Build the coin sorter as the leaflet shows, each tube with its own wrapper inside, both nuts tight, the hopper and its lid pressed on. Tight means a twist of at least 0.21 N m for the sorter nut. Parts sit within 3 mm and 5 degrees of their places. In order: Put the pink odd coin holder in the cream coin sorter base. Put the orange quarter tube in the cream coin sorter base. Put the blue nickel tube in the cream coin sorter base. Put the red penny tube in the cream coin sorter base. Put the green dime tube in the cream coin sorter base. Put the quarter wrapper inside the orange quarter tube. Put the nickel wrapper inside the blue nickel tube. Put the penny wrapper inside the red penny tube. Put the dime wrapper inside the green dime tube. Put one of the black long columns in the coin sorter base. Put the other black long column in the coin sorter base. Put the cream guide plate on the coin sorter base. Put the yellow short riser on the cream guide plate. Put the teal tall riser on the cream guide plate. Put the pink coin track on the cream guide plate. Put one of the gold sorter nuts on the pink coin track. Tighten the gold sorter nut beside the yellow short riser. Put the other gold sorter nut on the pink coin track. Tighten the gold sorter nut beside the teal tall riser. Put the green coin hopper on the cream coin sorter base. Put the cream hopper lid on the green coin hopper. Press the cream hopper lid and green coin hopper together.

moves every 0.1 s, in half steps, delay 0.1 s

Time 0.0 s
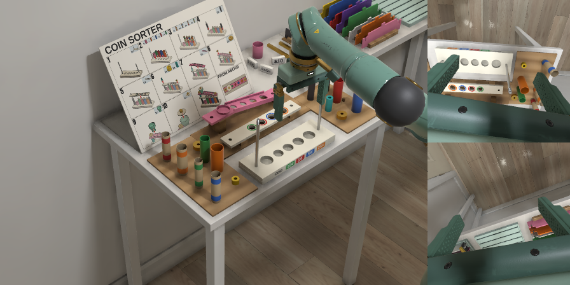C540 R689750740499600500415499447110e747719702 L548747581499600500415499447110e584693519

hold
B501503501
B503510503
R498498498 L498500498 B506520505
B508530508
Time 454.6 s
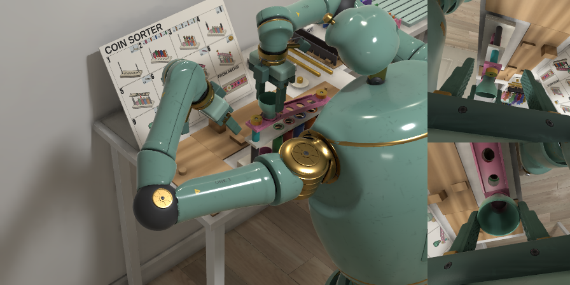C540 R531757600499600499565500424055e576720653 L505754577540583538432499574070e472735491

R502522500
hold
hold
hold
R502522500
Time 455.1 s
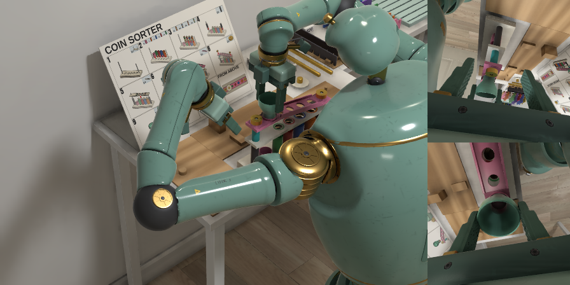C540 R531758600499600499565500424055e576721654 L505754577540583538432499574070e472735491

hold
hold
R502522500
hold
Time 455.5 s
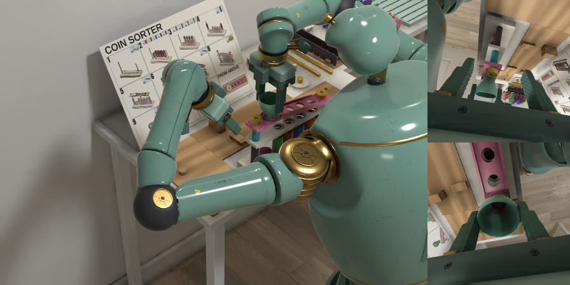C540 R531758600499600499565500424055e576721654 L505754577540583538432499574070e472735491

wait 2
R500506500
R500510498
hold
R502506500
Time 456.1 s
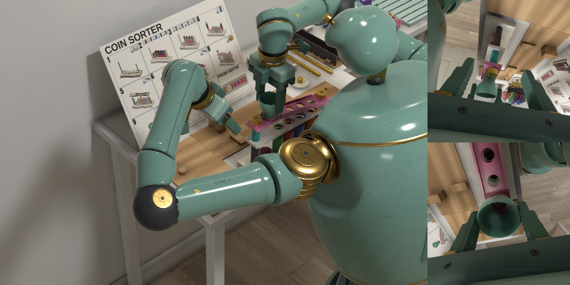C540 R531758600500600499565500424055e576721654 L505754577540583538432499574070e472735491

hold
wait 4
R500502498
R500500498
hold
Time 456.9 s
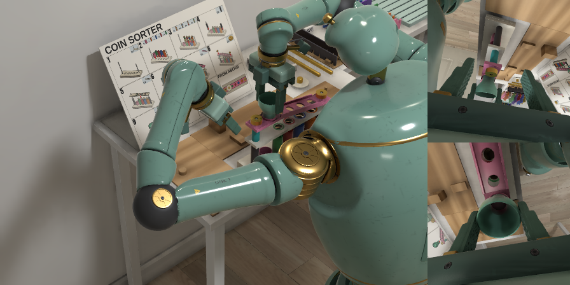C540 R531758600500600499565500424055e576721654 L505754577540583538432499574070e472735491

hold
hold
hold
hold
R502498500
R502496500
hold
hold
hold
hold
hold
R502498500500500500500
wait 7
R502498500500500500517
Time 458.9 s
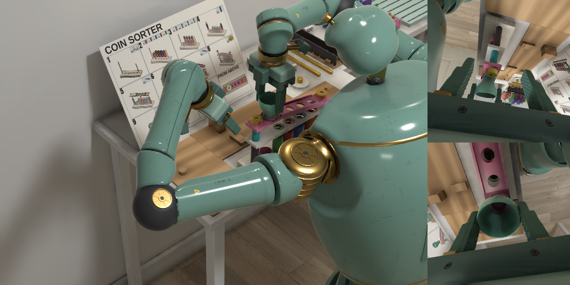C540 R531758600500600499565500424055e576721654 L505754577540583538432499574070e472735491

hold
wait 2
R500498500
R500486500
R502472500
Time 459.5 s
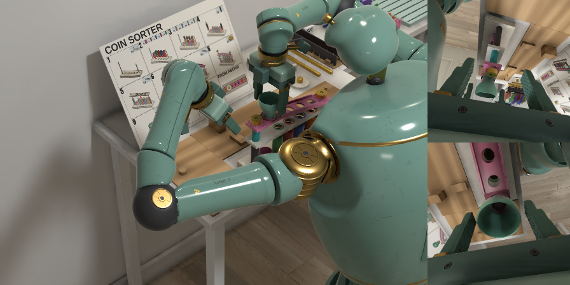C540 R531758600500600499565500424072e576721654 L505754577540583538432499574070e472735491

R505460506
R508456519
R517470542
R523486562
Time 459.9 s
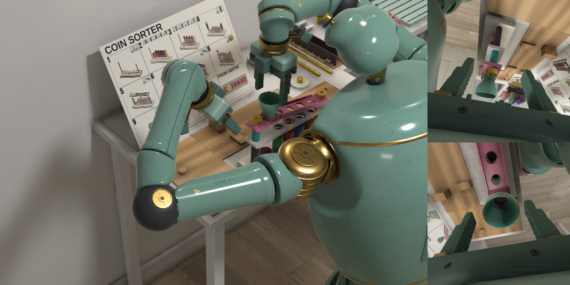C540 R531751601500600499565500424072e578715654 L505754577540583538432499574070e472735491

R526494570500500498500
R526496570
R526500570
R526506570502500500494
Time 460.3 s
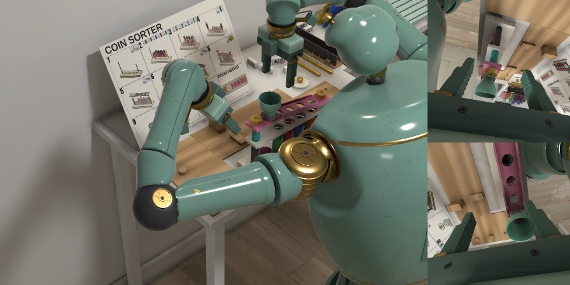C540 R536748614500600499565499424072e588714663 L505754578540583538432499574070e472735491

R526518570
R524524568
R522526566
R522528566
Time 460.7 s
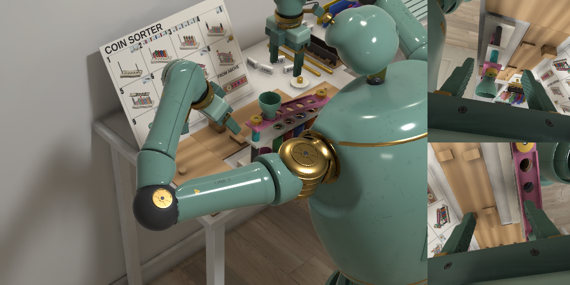C540 R542752631500600499565499424072e600717671 L505754577540583538432499574070e472735491

R524528566
R524528566500500500494
R523528564
R521528564500500500494
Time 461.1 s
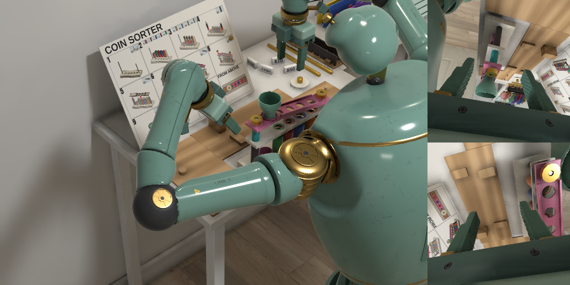C540 R547758646500600499565499424060e610721677 L505754577540583538432499574070e472735491

R522526566
R522528568502500500494
R522528566
R522526566502502500494
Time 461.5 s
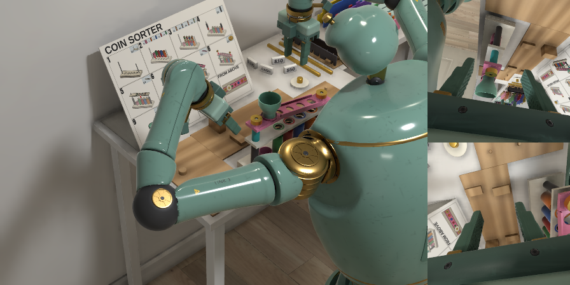C540 R552765661500600499566499425048e620725680 L505754577540583538432499574070e472735491

R522526566
R522528566500500500496
R521532564
R519534564
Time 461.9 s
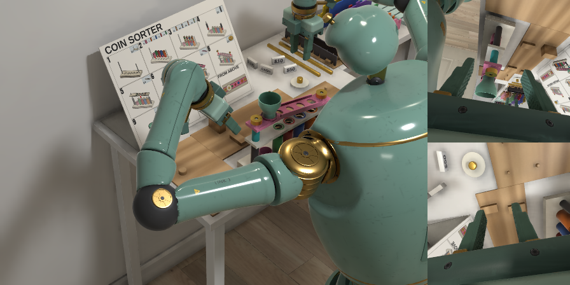C540 R557771675500600499565499424038e628728682 L505754577540583538432499574070e472735491

R514544555
R509554543
R506562538
R504566532
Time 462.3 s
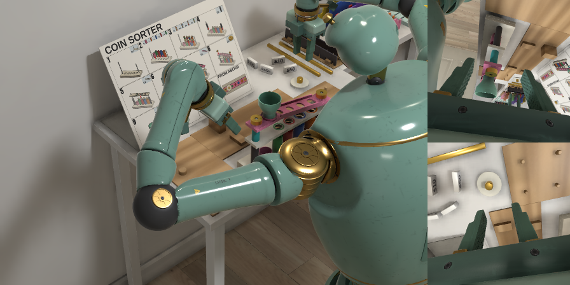C540 R560781688500600499565499424038e631733683 L505754577540583538432499574070e472735491

R502568520
R501562510
R500546502
R500528500
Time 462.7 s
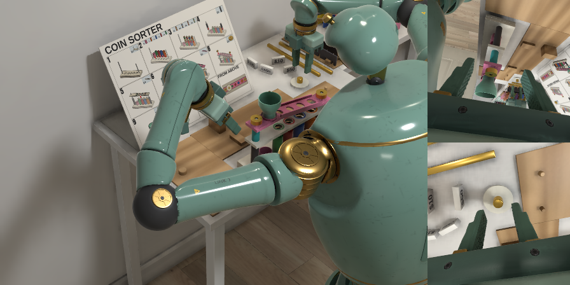C540 R560794692500600499565499424038e632741683 L505754578540583538432499574070e472735491

R502512498
hold
hold
hold
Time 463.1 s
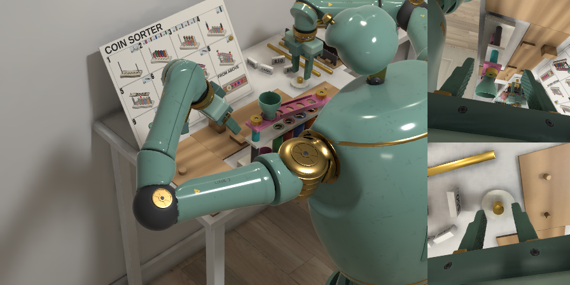C540 R560800693500600499565499424038e632743683 L505754578540583538432499574070e472735491

R500502500
R500506500
R498512498
R498518498
R500520498
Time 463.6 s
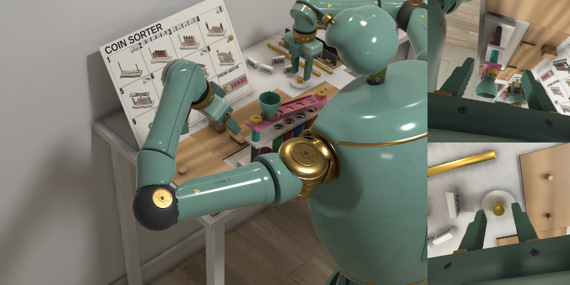C540 R560801693500600499565499424038e632744683 L505754577540583538432499574070e472735491

R500518498
R498512498
R500508498
hold
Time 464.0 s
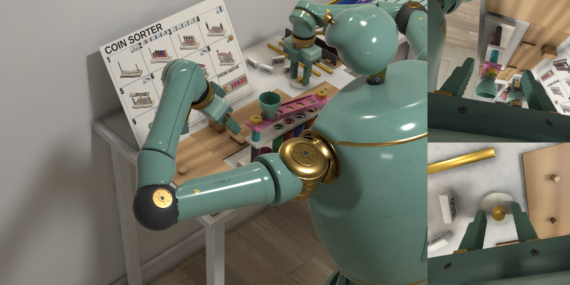C540 R560805692500600499565499424038e631746683 L505754578540583538432499574070e472735491

hold
R500498500500500500492
hold
R500498500500500500492
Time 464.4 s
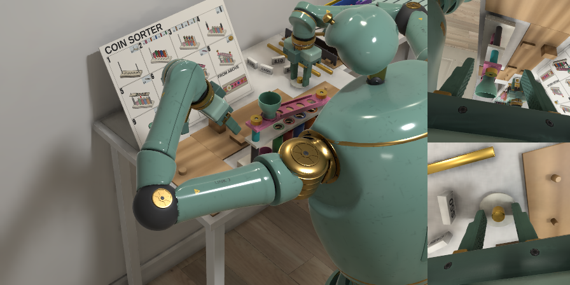C540 R560806692500600499565499424033e631746683 L505754577540583538432499574070e472735491

hold
R502498500500500500492
hold
R500500500500500500493
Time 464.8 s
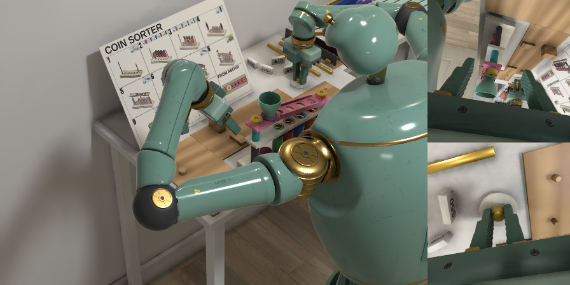C540 R560806692500600499565499424017e631746683 L505754577540583538432499574070e472735491

hold
R500500498500500500493
hold
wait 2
R502488500
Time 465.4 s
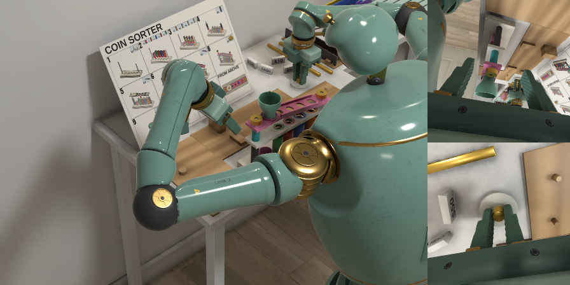C540 R559806692500600499565499424016e631746683 L505754577540583538432499574070e472735491

R502474500
R500454496
R499440488
R495436474
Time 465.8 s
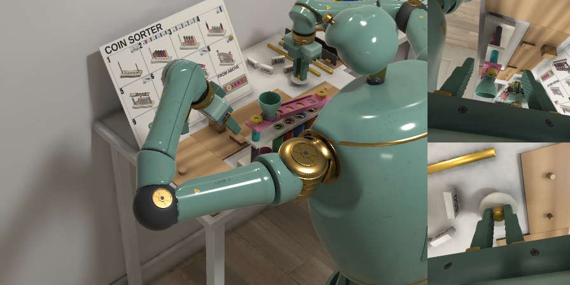C540 R560802692500600499565499424016e631743683 L505754578540583538432499574070e472735491

R492440463
R489442455
R490442451500500500500
R490442451
